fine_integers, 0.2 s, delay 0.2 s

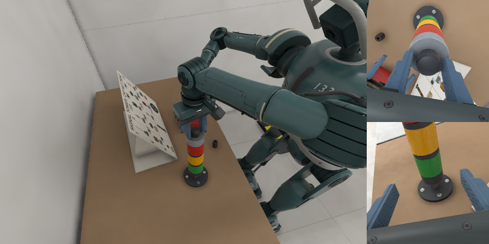R 439 -121 150, 21 93 -29, 98 -22 1, 85. L 467 5 293, -1 0 -100, 97 25 -1, 40. Base. Camera 571 388 757, -12 -67 -73, -97 23 -5
43932,-12117,14980,-16073,-12978,-11970,8466,46713,463,29321,-19161,-24818,36,3996,0,0,0

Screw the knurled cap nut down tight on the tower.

43920,-12102,14991,-16074,-12979,-11971,8466,46686,481,29304,-19278,-24731,30,1873,-9,-2,0
